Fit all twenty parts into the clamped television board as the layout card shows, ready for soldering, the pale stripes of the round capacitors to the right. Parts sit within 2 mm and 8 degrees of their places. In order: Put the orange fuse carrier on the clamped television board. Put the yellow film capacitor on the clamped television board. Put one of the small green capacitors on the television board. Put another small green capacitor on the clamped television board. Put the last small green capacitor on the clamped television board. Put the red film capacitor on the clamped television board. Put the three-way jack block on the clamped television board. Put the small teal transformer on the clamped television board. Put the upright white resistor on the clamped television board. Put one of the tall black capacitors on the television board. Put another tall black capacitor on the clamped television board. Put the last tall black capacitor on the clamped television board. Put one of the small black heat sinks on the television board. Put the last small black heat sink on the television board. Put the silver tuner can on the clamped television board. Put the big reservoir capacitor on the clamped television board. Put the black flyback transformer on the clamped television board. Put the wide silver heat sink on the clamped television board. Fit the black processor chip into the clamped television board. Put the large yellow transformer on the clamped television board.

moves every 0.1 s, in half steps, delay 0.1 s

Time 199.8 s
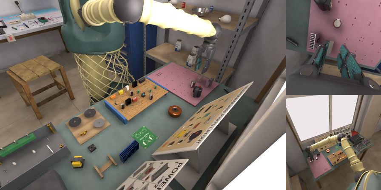C542 R596633459499600500431499573035e490536414

R512530503
R508536500
R504532499
R500522500
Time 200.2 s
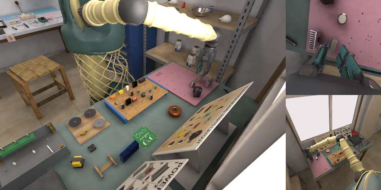C542 R598639459500600500431500573032e494538416

R500510500
hold
hold
hold
hold
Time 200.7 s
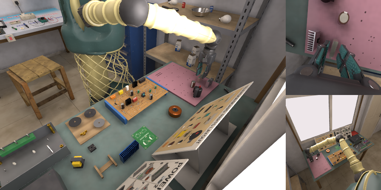C542 R599642459500600500431500573032e495540416

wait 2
R499506502500500500503
R499512502500500500495
R499520502
R500526500
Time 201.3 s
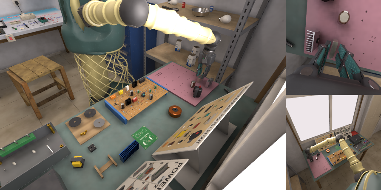C542 R599643459500600500431500573027e495540416

R500524500
R499514502
R499504502
R499500502500500500503
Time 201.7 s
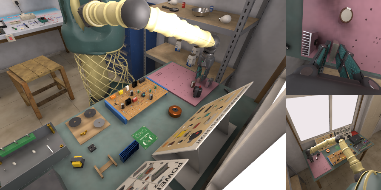C542 R599648459500600500431500573027e496542416

R499500502500500500481
hold
hold
hold
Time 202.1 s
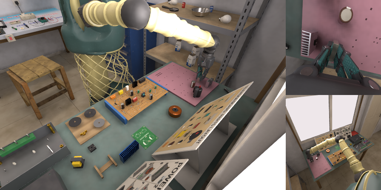C542 R599648459500600500431500573015e497543416

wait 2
R500490500
R500480500
R499466502
R498456501
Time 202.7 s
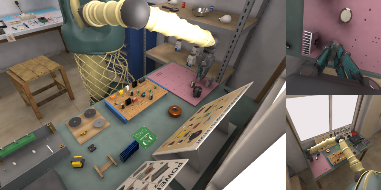C542 R599646459500600500431500573014e496542416

R494450498
R489452495
R474462489
R460476480
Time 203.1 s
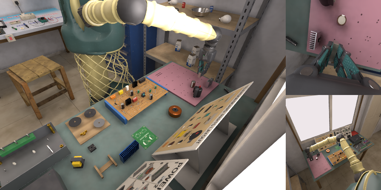C542 R597636458500600500431500573014e493537415

R442486469
R426496461
R417498454
R415500454
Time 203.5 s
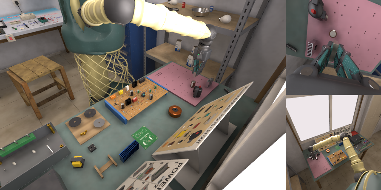C542 R585633452500600499431501573014e480536408

R413500453
R410498450
R411498448
R410498450
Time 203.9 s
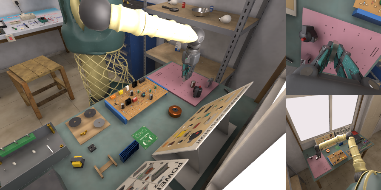C542 R567633441500600500431501573014e460538398

R412500451
R412502452
R413500453
R417500456
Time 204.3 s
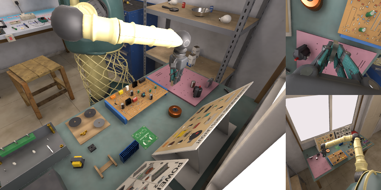C542 R547633430501600500431500573014e437545391

R428498461
R439500466
R455504475
R468506481
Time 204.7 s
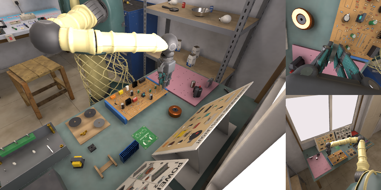C542 R532633422500600500431500573014e417556389

R478512488
R486520492
R493520496
R498516499
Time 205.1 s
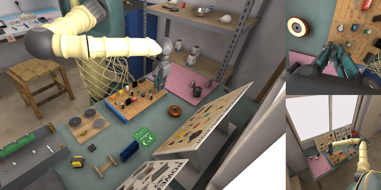C542 R526636418500600500431500573014e411561388

R500508500
R500502500
hold
hold
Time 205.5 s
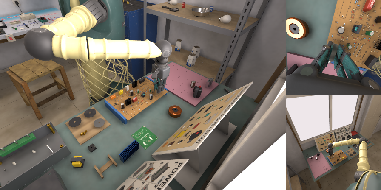C542 R526639418500600500431500573014e411561388

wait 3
R501500504
hold
hold
R499500502
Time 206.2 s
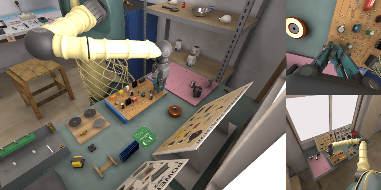C542 R526639418500600500431500573014e411561388

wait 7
R499500502
R499504502
R500506500
R498508499
R499508502
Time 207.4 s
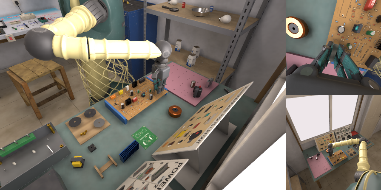C542 R526640418500600500431500572014e411561388

R499510502
R499512502
R499512502
hold
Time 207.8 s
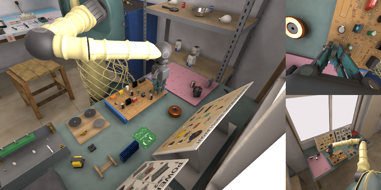C542 R526641418500600499431500572014e411561388

hold
R500504500
R500502500500500500514
R500500500500500500509
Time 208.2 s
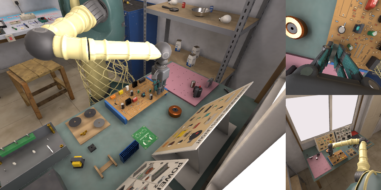C542 R526641418500600500431500572015e411561388

hold
R499498502
hold
hold
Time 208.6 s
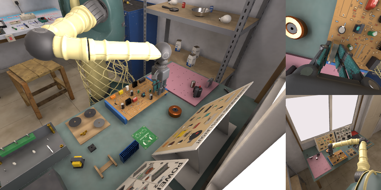C542 R526641418500600500431500572023e411561388

hold
R500490500e504486499
R500482500
R499474502
R499474502
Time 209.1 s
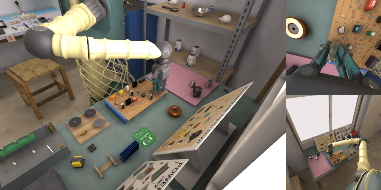C542 R526639418500600500431500572023e411559388

R500470500
R501472502
R510476507
R525480513499500502503
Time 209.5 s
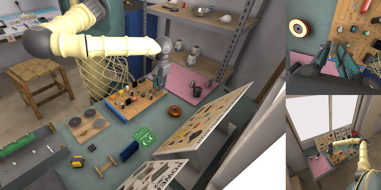C542 R526633418500600500431500572023e410559388

R544488521
R559494527500500500500
R573498535501500498503
R584496540501500498506
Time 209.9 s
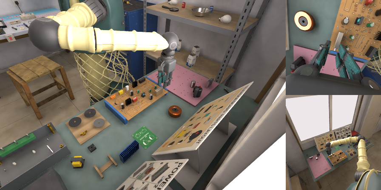C542 R534631422499600500431500572027e421552389

R590496542
R593496545500502500504
R593500545
R593502545501500498503
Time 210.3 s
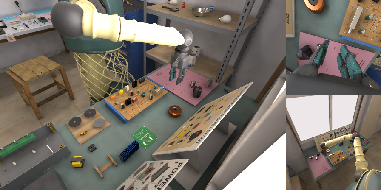C542 R553630431499600500431500573036e444540393

R591500544
R586500543
R575502537
R562504530499500498503
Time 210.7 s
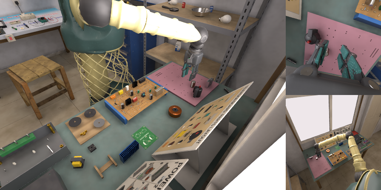C542 R573631440499600500431499573039e466534401

R544510521
R529518514
R517530507
R511536505
